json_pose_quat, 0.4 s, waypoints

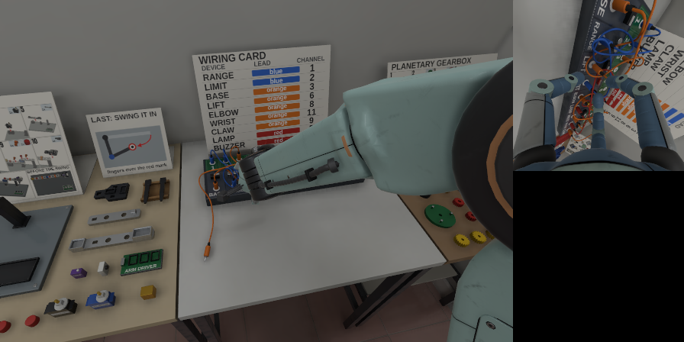R 506 115 110, 66 -4 -75, 74 -15 66, 33, tips 0 -32 146, 17 11 147, -18 10 147. Base. Camera 63 195 598, 68 -13 -72, -19 -98 0
{"arm": {"position": [0.506, 0.115, 0.110], "rotation": [0.245, 0.714, 0.603, 0.257], "gripper": 0.033, "thumb": [0.000, -0.032, 0.146], "index": [0.017, 0.011, 0.147], "middle": [-0.018, 0.010, 0.147]}, "base": [0.000, 0.000, 0.000]}

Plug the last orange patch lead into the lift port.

{"arm": {"position": [0.525, 0.114, 0.079], "gripper": 0.018, "thumb": [0.000, -0.021, 0.144], "index": [0.008, 0.005, 0.142], "middle": [-0.008, 0.004, 0.143]}}
